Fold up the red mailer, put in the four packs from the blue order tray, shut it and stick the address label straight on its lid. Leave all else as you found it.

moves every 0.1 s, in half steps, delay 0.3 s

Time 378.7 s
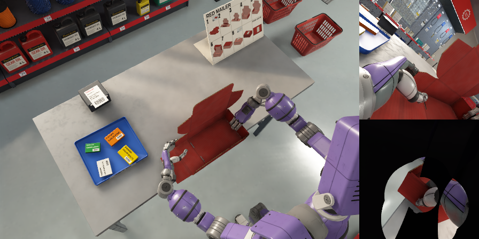C564 R595803390490599490429486431003t515550624i521570625m505568625r488566620e667769366 L520799358571517569569503428052t515486624i521420626m504419625r488419622e561788263

L504498489
L506500489
L506500491500500498500
L506500491
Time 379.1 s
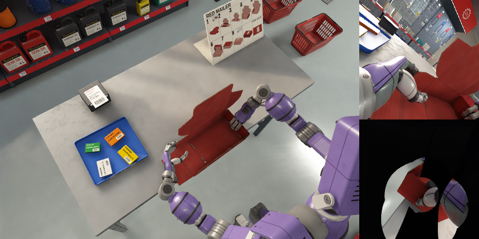C564 R595803390490599490429486431003t515550624i522570625m505568625r488567620e667769366 L521799356571518568569502428052t515486624i521420626m504419625r488419622e562789261

L506498491
L506500489
L506500489
L506500489
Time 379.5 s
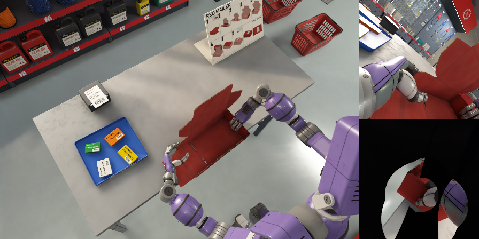C564 R595803390490599490429486431003t515550624i522570625m505568625r488567620e667769366 L522799354571517569569502428052t515486624i521419626m504419625r488419622e563790259

Rt498526487i499491498r500496499 L506498491i501501500
L506500491
L504500489
L504500489500500498500
